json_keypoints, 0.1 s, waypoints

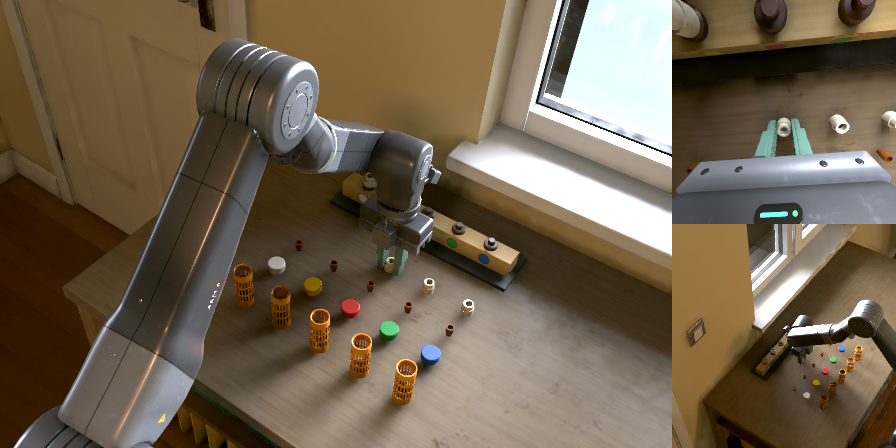R 667 2 14, 0 0 -100, 1 -100 0, 20. Base. Camera -86 -402 940, 59 40 -70, 59 -81 3
{"arm": {"points": [668.0, 2.2, 134.2, 667.3, 22.1, 14.3, 667.6, -17.7, 14.2]}, "base": [0.0, 0.0, 0.000]}

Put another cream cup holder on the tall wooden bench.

{"arm": {"points": [667.9, 2.2, 134.4, 667.8, 31.1, 14.4, 667.8, -26.8, 14.4]}, "base": [-0.3, -0.1, 0.000]}
